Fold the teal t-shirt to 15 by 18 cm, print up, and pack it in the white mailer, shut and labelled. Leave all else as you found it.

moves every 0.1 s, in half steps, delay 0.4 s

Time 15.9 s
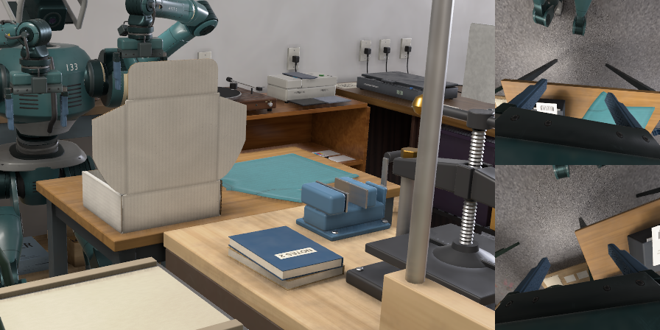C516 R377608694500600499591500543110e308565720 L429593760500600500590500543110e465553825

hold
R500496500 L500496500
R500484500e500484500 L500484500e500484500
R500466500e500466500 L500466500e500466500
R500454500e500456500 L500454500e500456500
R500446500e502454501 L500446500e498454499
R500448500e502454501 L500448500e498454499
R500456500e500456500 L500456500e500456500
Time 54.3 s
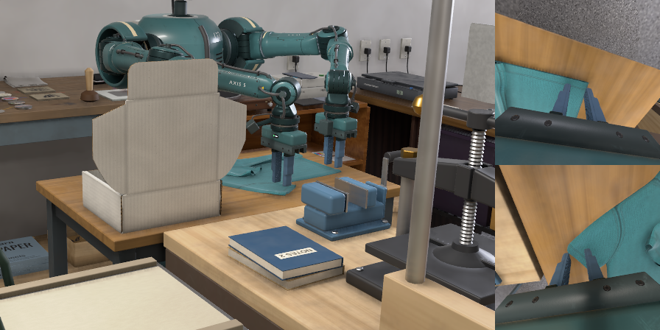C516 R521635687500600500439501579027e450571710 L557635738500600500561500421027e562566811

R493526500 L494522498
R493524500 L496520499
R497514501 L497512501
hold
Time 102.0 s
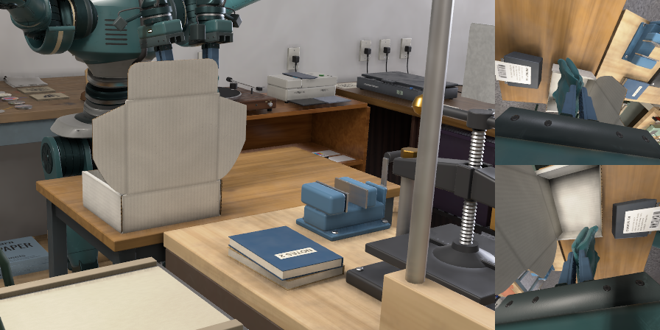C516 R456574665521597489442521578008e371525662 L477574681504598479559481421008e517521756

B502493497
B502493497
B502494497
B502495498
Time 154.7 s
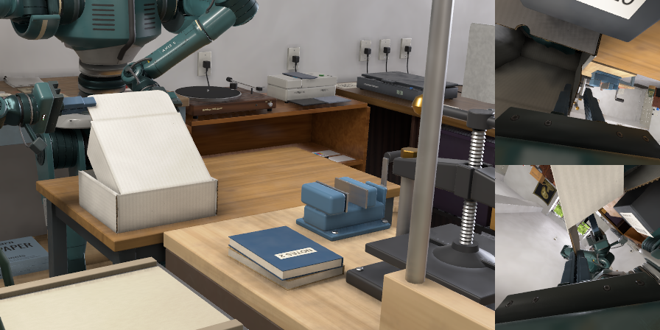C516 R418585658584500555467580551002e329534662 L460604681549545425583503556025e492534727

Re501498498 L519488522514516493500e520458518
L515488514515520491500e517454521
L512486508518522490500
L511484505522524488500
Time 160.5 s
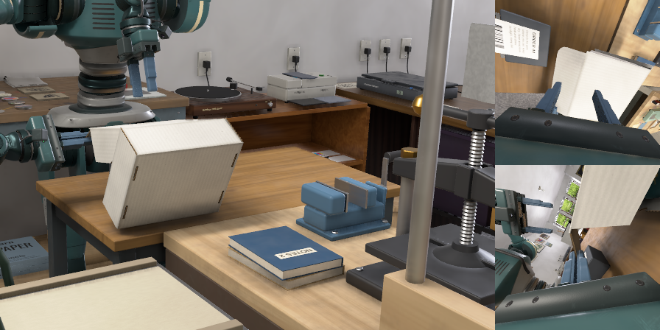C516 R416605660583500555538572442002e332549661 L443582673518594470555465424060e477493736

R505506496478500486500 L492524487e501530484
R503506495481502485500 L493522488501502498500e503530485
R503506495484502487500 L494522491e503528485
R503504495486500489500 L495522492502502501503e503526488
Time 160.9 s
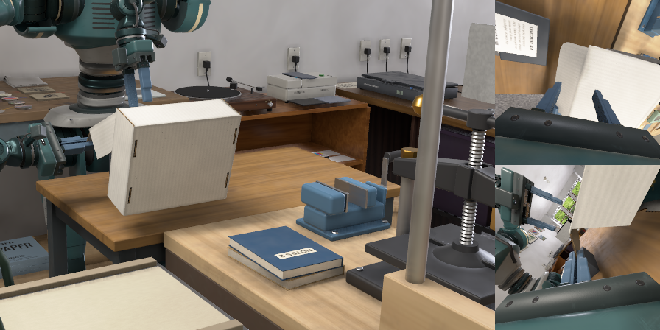C516 R417607659583500555546556431002e334551661 L441587671518594472554466423060e478500732

L496512495500502500503e502516494
L498504499e499506497
hold
hold
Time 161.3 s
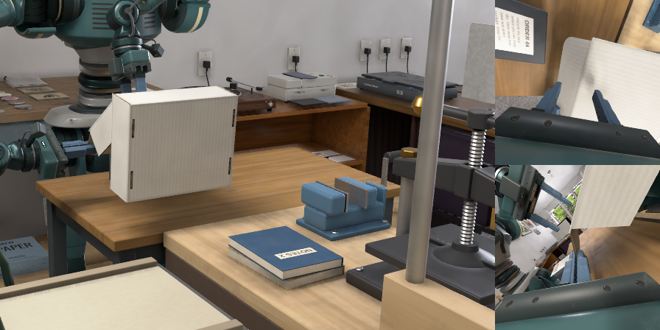C516 R418609658584500555550542424002e335553661 L439592668519594472552466422060e478506729

hold
hold
hold
hold
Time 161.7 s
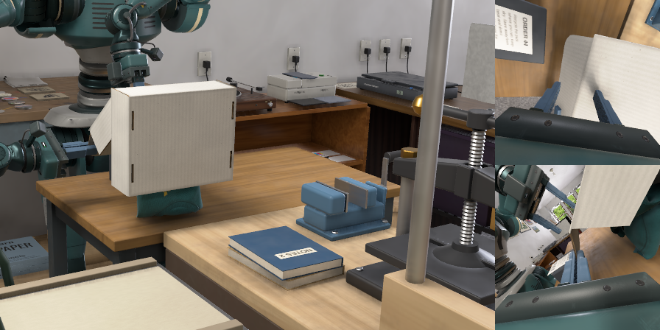C516 R418609658583500555550540423002e335553661 L439593668519594472552466421063e478507728

hold
hold
hold
hold
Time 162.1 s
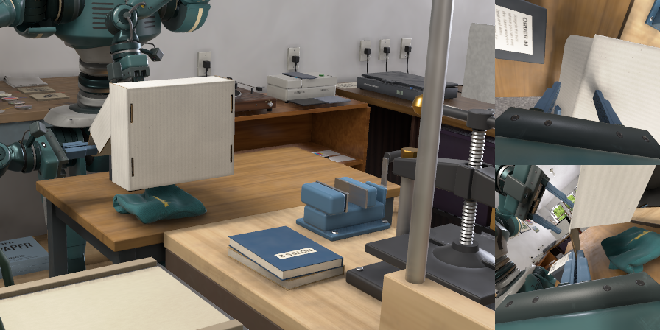C516 R418609658583500555550540423002e335553661 L439593668519594472552466421063e478507728

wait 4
L510484507503500502500
R498500499 L520468513507500504500
R492498495 L525462516507500504500
R483496489498500499500 L525468516507500504500
R475494484 L525474516507500504500
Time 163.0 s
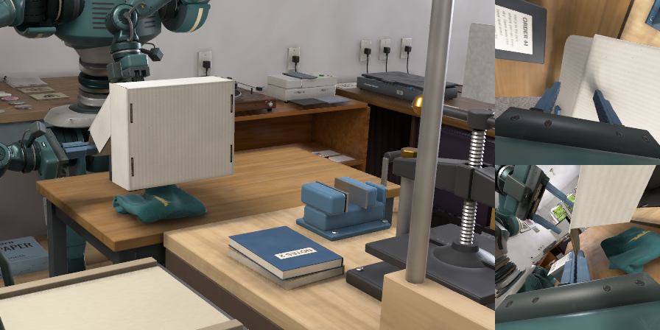C516 R418609658583500555550540423002e335553661 L439592668518594473552467421063e479507729

R470494480 L526478515507500504503
R468494479 L526486515507500504500
R466494475 L527492513507498504500e523496515
R464492474 L531500511508498505500e523500512
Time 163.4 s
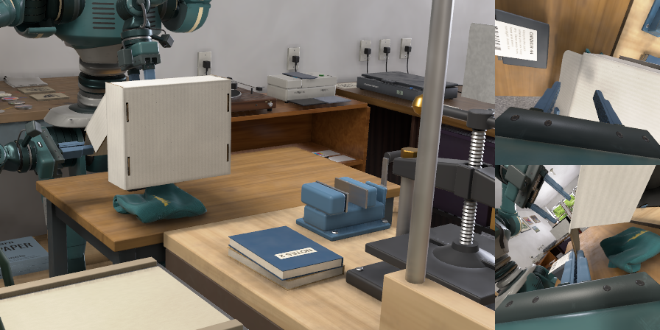C516 R415608656583500555550540423002e334552661 L445585672515596477553473420063e487504733

R461492475 L537502505508500505500
R461492475 L544508498508500505500
R463492473 L549512491507500504503
R464492474 L551516483507500504500
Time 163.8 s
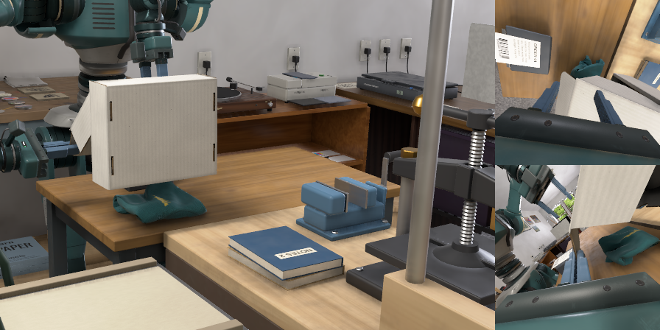C516 R407607651583501555550540423002e332552662 L451583674511598483554479419066e492503736

R465492477 L549518479508500505500
R466494478 L540518476508500505500
R471494479 L530520476508500503500
R476494482 L520524477506500502500
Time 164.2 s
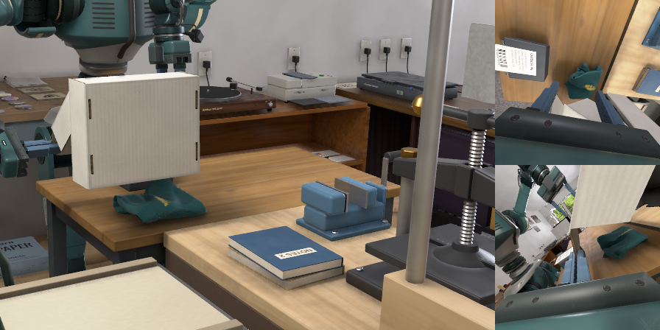C516 R399605645583501555550540423002e331552662 L461585673507599488555486417069e498508737

R480494487 L512530477505500503500
R488496492 L507538478503500502500
L505546477503500502500e483534479
R500500500 L503554478503500502500e476538478
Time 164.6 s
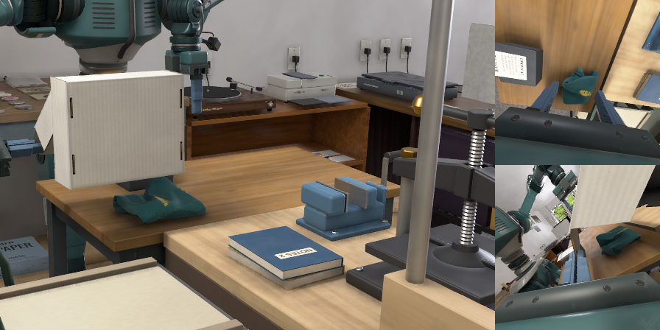C516 R392604641583501555550540423002e331552663 L468590667504600494555493417069e499515735

Re504500498 L498560477503500502500e475548476
L489566476505500503500e470556473
L488562475
L491542485502500501500
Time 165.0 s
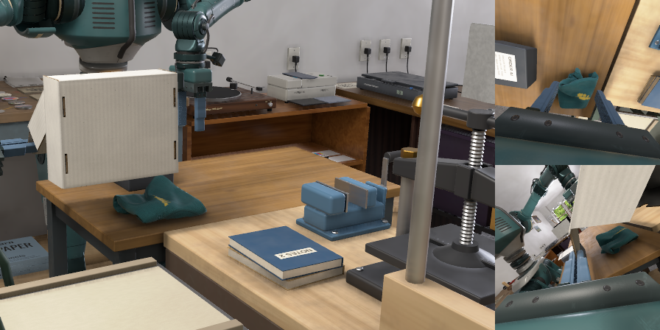C516 R391604640583501555550540423002e330553663 L469599662502600497555497417069e495523731

hold
hold
hold
hold
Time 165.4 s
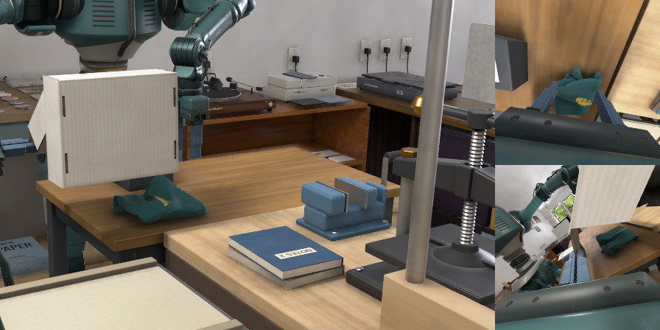C516 R391604640583501555550540423002e332552662 L467611658500600500555500416069e489534726

hold
L494514491495500508500
L488528482491500518497
L485534479490500522500
L484534477489500521500
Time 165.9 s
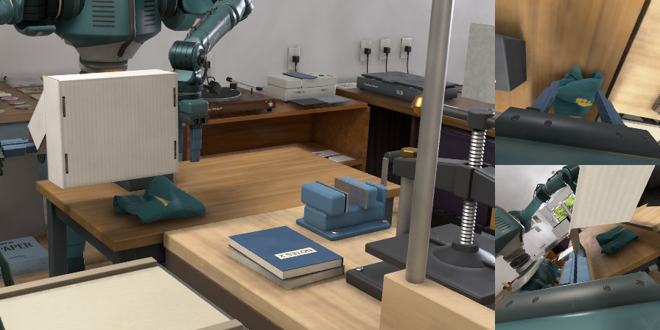C516 R391604640583501555550540423002e332552662 L467611658500600500555500416069e489534726

L484532480489500521500
L483532482489500521496
L484532485489500521500
L485532486490500520500
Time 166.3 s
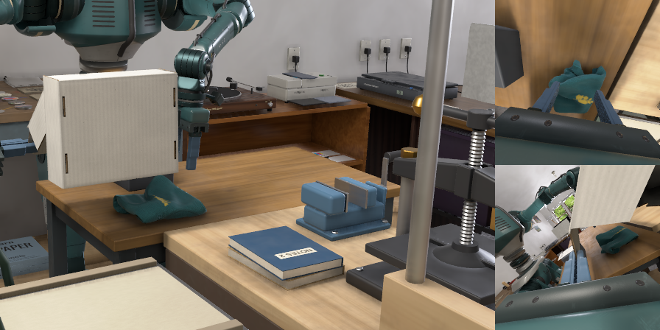C516 R391604640583501555550540423002e332552662 L464617654487599494555502416066e491541727

L489530488
L489532491498500503500
L491530492
L491532492
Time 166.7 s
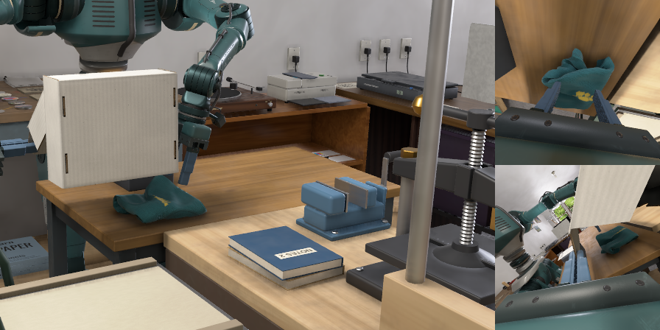C516 R391604640583501555550540423002e332552662 L460624650472595487554504416062e491550728

L492532495
L495530497
L505518503
L514506511
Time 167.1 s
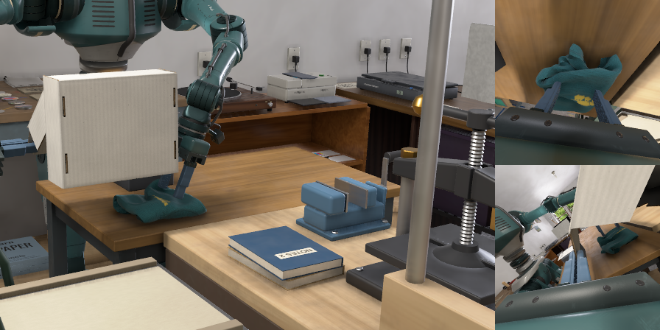C516 R391604640583501555550540423002e332552662 L458630648469594485554505416062e485556727

L523500520e538486511
L528500523e543486514
L530500524e544488517
L530502527
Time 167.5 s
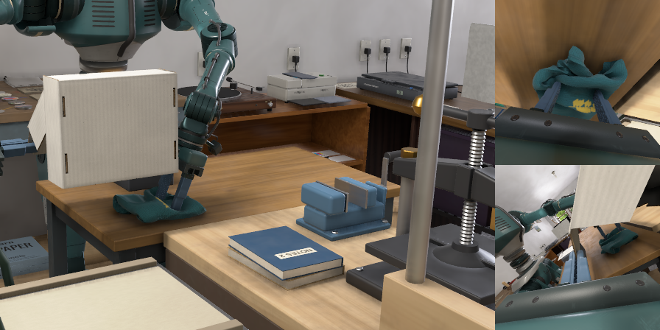C516 R391604640583501555550540423002e332552662 L458635648469594485554505416062e484558727

L529500526
L530500524
L525500521
L520500518
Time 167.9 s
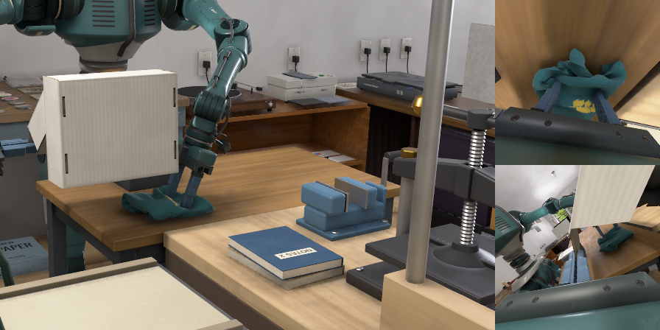C516 R391604640583501555550540423002e332552662 L464635653469594485554504416062e494555731

L511500509
hold
hold
hold
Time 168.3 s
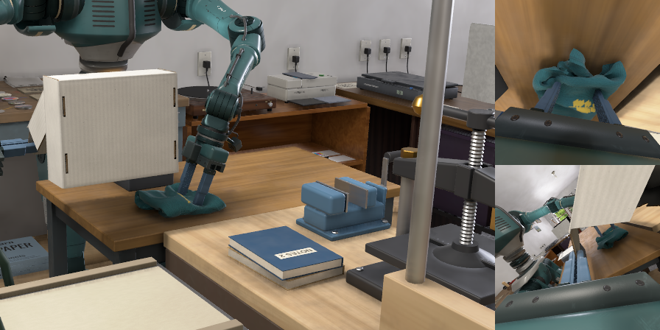C516 R391604640583501555550540423002e332552662 L470635658469594485554504416062e501554734

R500494500504500501500 L511502509
R500488500509500504500 L521502519
R500484500510500507500 L531500525
R500482500512500508500 L532500528e531488522
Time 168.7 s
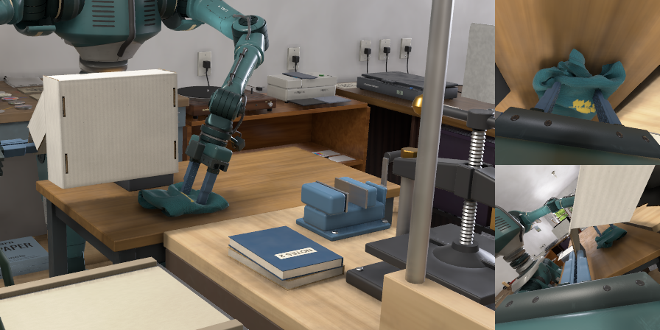C516 R391604640583501555550540423002e332552662 L471635658469594485554504416062e501554735

R499482502513500509500 L534500532e532488523
R501480503515500510500 L538500534e534490529
R504478505517500511500 L543500537e536494533
R507476507518500509500 L544500538e535494535
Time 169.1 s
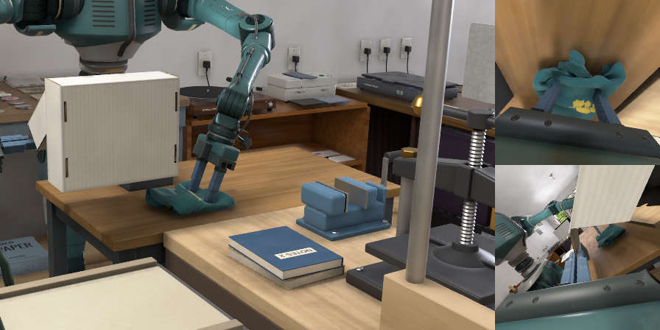C516 R391601640583500555548549427002e330550662 L476635663469594485554504416062e507553739

R511476509520500510500 L546502539e534494536
R512474508518500512500e492478502 L548500541e533492538
R513472509520500513500e493476500 L548500543e532494540
R514472511520500513500e492476502 L551500543e530494541
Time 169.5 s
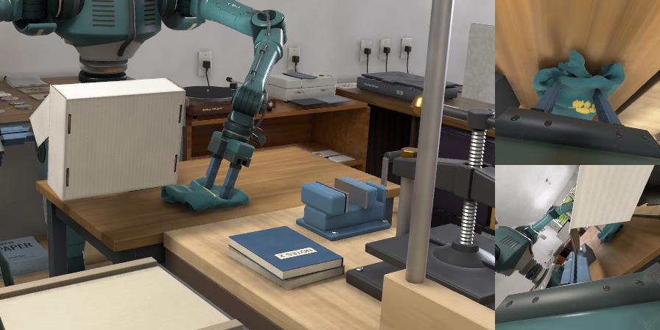C516 R392597641584501555543562434002e328546663 L485635671469594485554504416062e514551746

R516472513520500513500 L551502543e528496542
R517470511523500512500 L552500545e527496544
R520470510523498512500 L552500545e525496542
R520472510522498514500e493482503 L550502544e522496540
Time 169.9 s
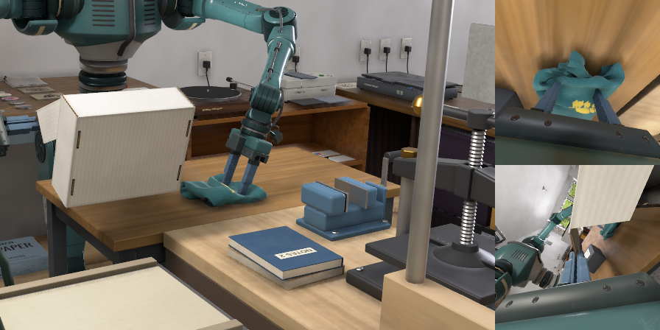C516 R394591643584501555536575445002e326541664 L496635679469594485554504416062e521549754

R520472510522500514500e493480503 L548502543e520498539
R521470511522500514500e492480505 L548500543e517498537
R521472511523500515500e493486503 L548500541e515498536
R521472511523500512500e496486502 L545500537e511498534
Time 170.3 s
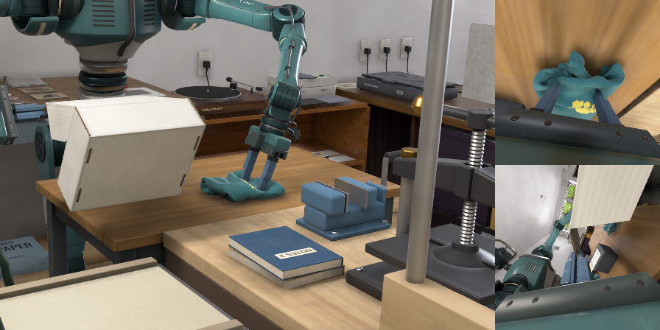C516 R398585645583501556527587459002e324537665 L507635688469594485554504416062e527548764

R523474512523500512500 L543502537e511500531
R524472511522500514500 L541500536
R523476508522500514500 L538502534
R523476508521500511500 L532500528
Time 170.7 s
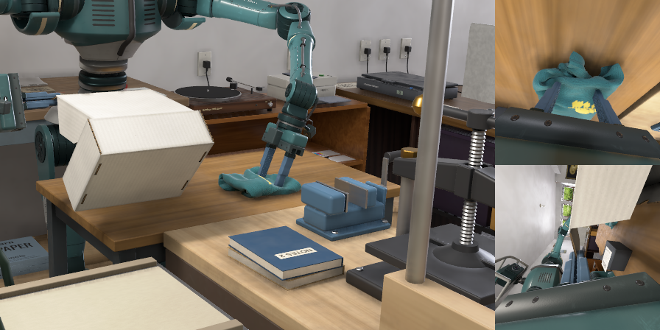C516 R403580648583500555516596475002e322534666 L517635697469594485554504416062e530548772

R523478508523500512500 L530502524
R523480508522500514500 L525502521
R523482508520500513500e502498501 L516500513
R523482508518500512500e503498499 Le501496498
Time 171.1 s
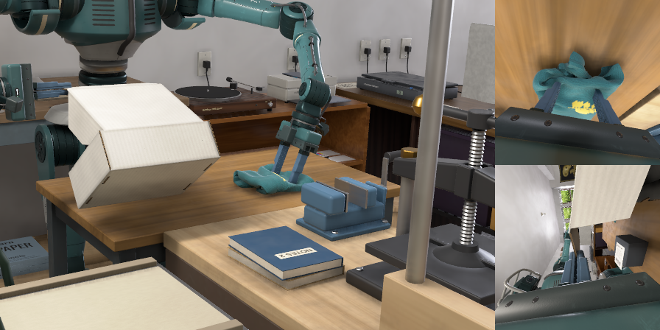C516 R408574650583500555505600492002e322531666 L525635704469594485554504416062e532548778

R522484507520500510500 L500500500
R520484506518500509500
R520492506517500511500
R521488504515498510500
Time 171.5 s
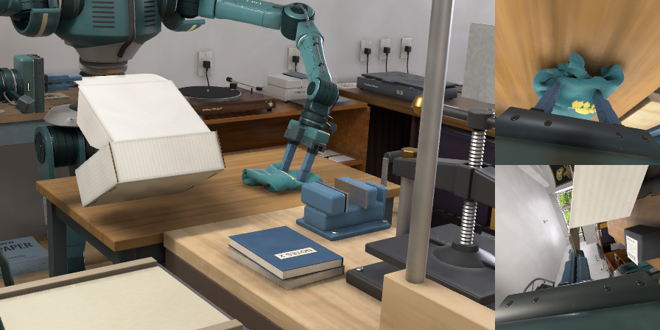C516 R413570651584500555494600508002e322531666 L529635707469594485554505416062e533548781

R519490503515500510500
R515492503513500509500
R512492503512500508500
R512492503511500505500
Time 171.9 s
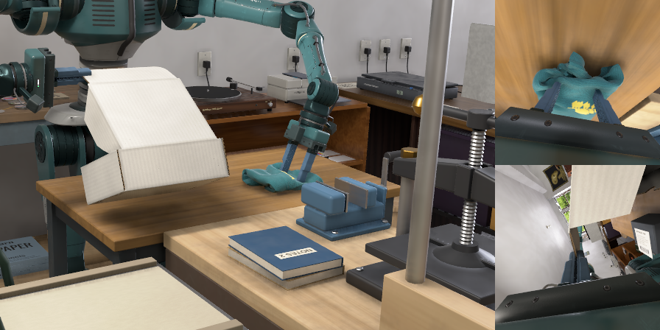C516 R418568652583500555486597521002e325528665 L529635707469594485554504416062e533547780

R509496501
R504498501502500501500
hold
hold
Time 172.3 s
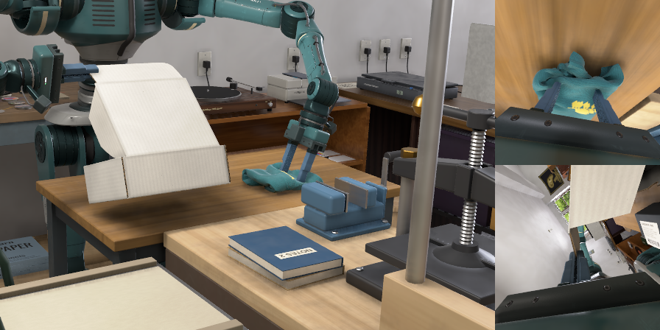C516 R421566653583500555480593530002e326527664 L529635707469594485554504416062e533547780

R500502500501500498500 L498474499
R500504500503500499500 L498446496
R499504502505500503500 L497434493
R497504501505500503500 L493440496
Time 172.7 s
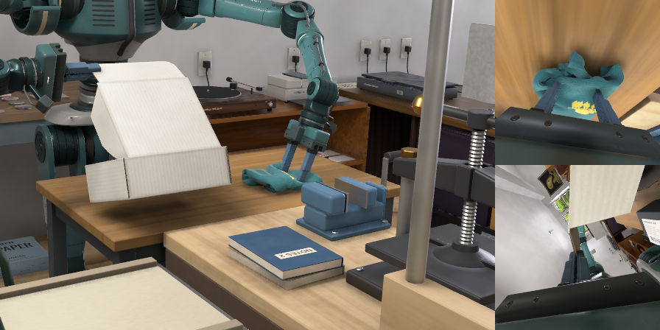C516 R421566653583500555479593531002e327527664 L529635707469594485554504416062e533547780

R500504500505500503500 L491450496
R500506500505500503500 L490460493
R500506500507500504500 L485468493500488500500e503478507
R500506500508500503500 L480474494500474500503e502476511
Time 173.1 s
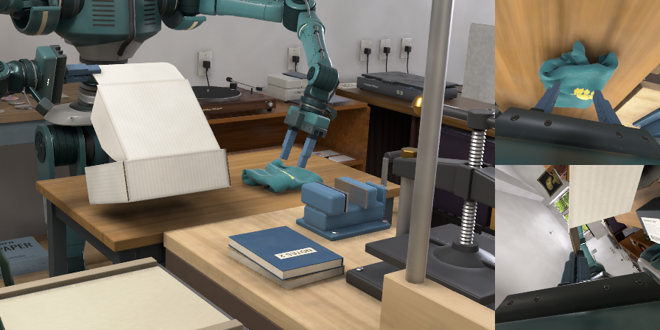C516 R421567653583500555477591534002e327527663 L528623706469594485554504416062e534542783

R500504500508500503500 L470476495500468500500e504478517
R500506500507500504500e509488497 L462478497500468500500e502478516
R500510500505500503500e509494497 L453482498500468500500
R502506501504500501500e509498497 L444480497498468499500
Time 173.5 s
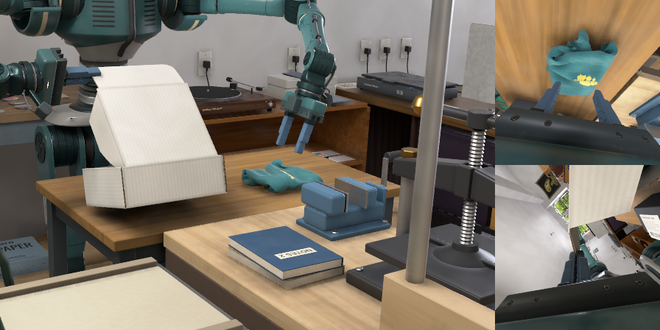C516 R421568653583500555474589539002e327527663 L525616705471594482562504421063e535537785

R502506501 L437482497498468499500
L433482497500468500503e499476494
R500500500500500500500e501500498 L428482496499468502500e496472483
R500504500502500501500 L424486496499468502500
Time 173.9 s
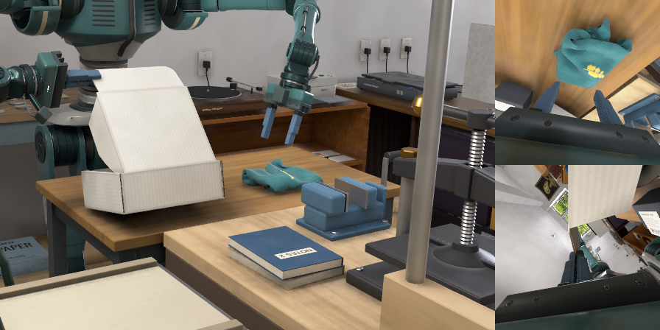C516 R422570653583500555472586543002e330526662 L515611704477594476579503438065e535533788

R500506500 L421488496502468501500
R500506500502500501500 L423486493500468500500
R500508500 L422490492500466500500e486484448
R500508500503500502500 L423492490500466500503e482486440
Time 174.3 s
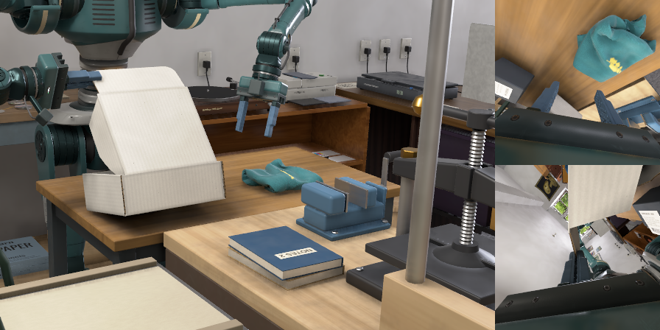C516 R422570653583499555472586543002e330526662 L500608704484594470591503458068e534528785

R500506500e504500498 L427492488500468500500e479492434
R500508500502500501510 L430492483500468500500e476498430
R501510498502500501500 L435496479500468500500e470502428
R502510494503500502509e509504497 L438500479502468501500e464506427
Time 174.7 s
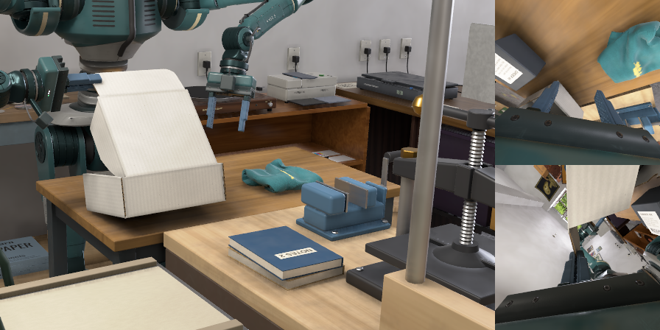C516 R422572653583499555471585545002e330528662 L484606703492594468598502481070e531524775

R504504491e513496494 L443498475500468500500e462504430
R507500490 L446500472500470500503e458506432
R508502491 L448504471500472500500e456510436
R507500490500500500503 L447502468500474500500e452510438
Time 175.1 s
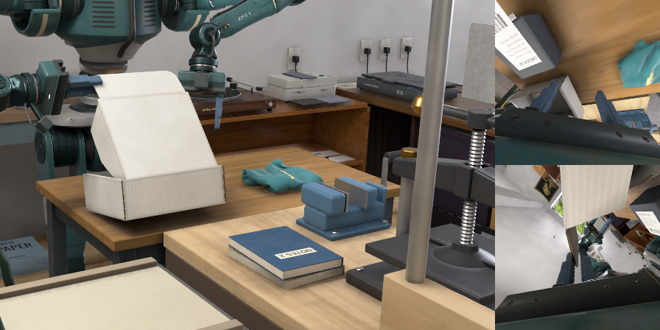C516 R422574652583499555470583546013e332528661 L469605699501594467600501505071e525525759

R507500490 L448502466500474500500e448510440
R507502490 L446504465500472500500e444512442
R508502488 L447506463498472499500e442514446
R507502490 L450506460498474499500e439516451
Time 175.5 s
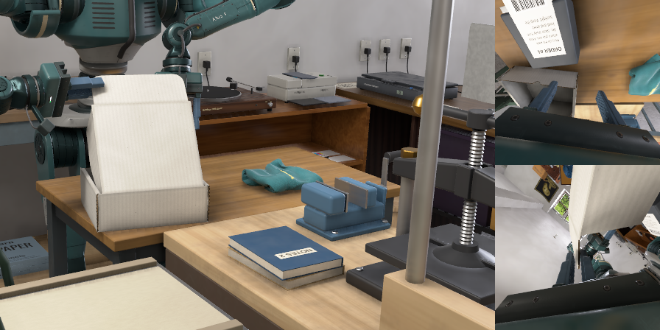C516 R423574650583499555470583546016e334528660 L458605693508594468597500526074e515526745

R504500493e509496497 L451508458500474500500e438516455
L454508461500476500500
L470504476498484499500
hold
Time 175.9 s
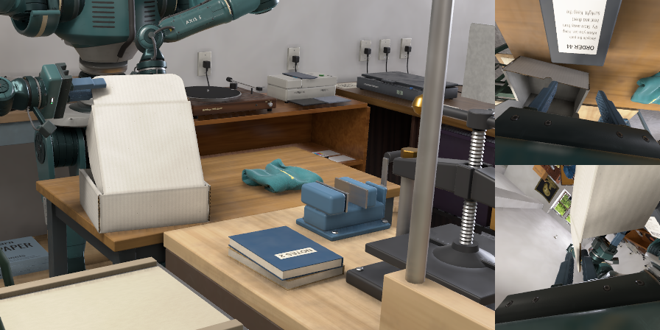C516 R425574648583499555470583546016e337528659 L446606685515594470589500545074e502529733

hold
hold
hold
hold
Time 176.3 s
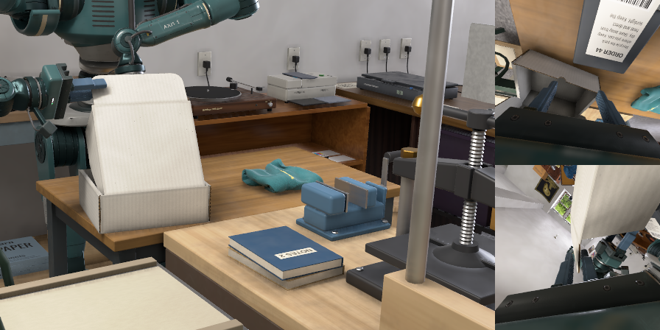C516 R425574648583499555470583546016e338527658 L440607680520594472583500556074e493532728

L505506484503506502503
L507514471505510503504
L509518468507512504500
L507518471507512504505
L506516476505512503500
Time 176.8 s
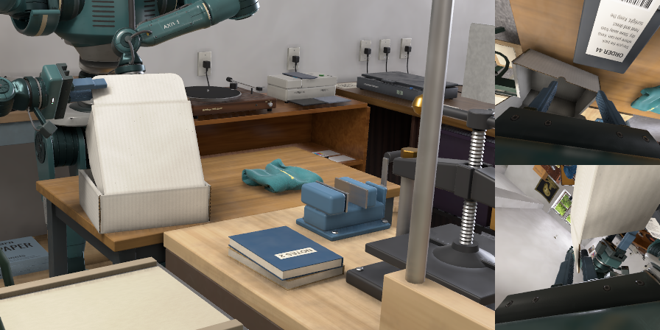C516 R425574648583499555470583546016e338527658 L440607680519594471584500555074e493532728

L503518481505512503500
L502518487505512503500
L501520491505510503500
L501520496504506501500
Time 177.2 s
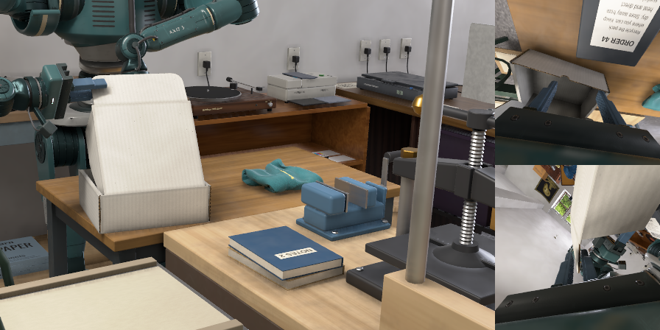C516 R425574648583499555470583546016e338527659 L442611673514596475588500548079e493536728

L499520497
L497520498
L499518497
L501512498
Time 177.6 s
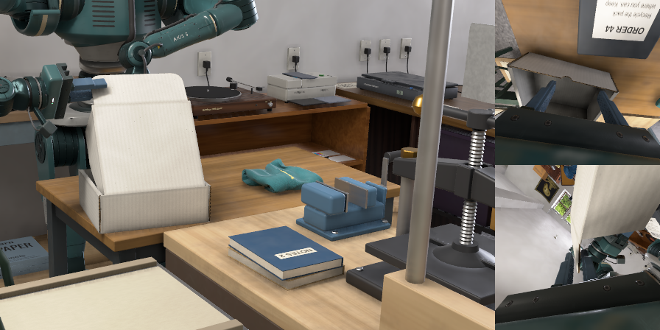C516 R425574648583499555470583546016e338527659 L442615670510597478591500540079e492539727

hold
hold
hold
L500502500
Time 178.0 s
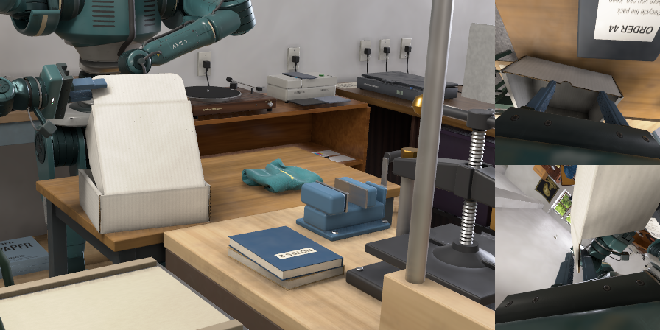C516 R425574648583499555470583546016e338527659 L442619670510597478592500540079e491542727

L500504500
L500504500
hold
hold
L500502500
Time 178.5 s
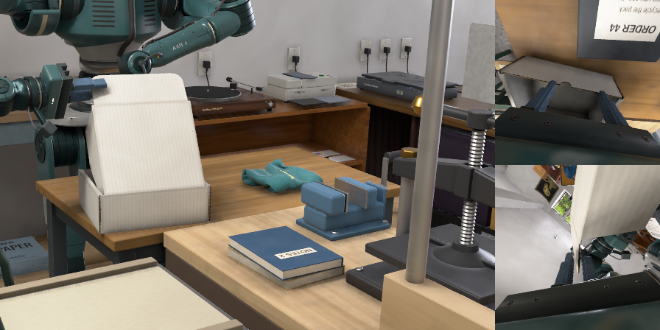C516 R425574648583499555470583546016e338527659 L442620670510597478592500540079e491542727

L500504500
L500504500
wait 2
R505492496497506501514
R510482492496512499524
R509478489495514497500
R509478487495514497522
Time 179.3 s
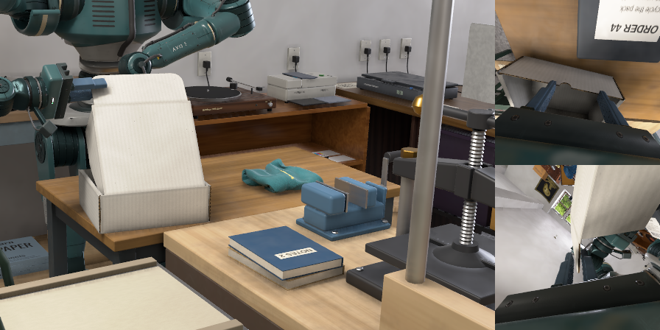C516 R425574648583499555470583546016e338527659 L442620670510597478592500540079e491542727

R509476482493516496500
R511474479493516496512
R515472474492516497500
R515470469491518496503
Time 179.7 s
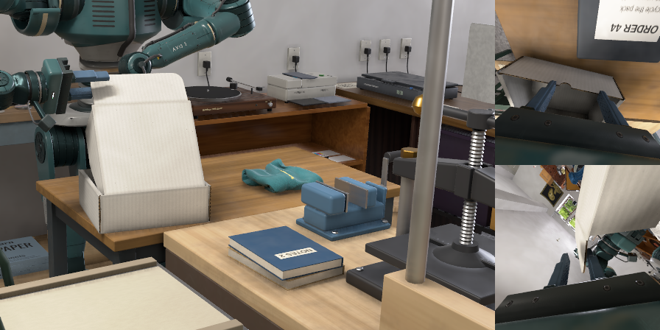C516 R426571646588500548475585546040e334526660 L442620670510597478592500540079e491542727

R515470467491518496500
R515472467491518496500
R516476465491518496500
R516480465492518497500
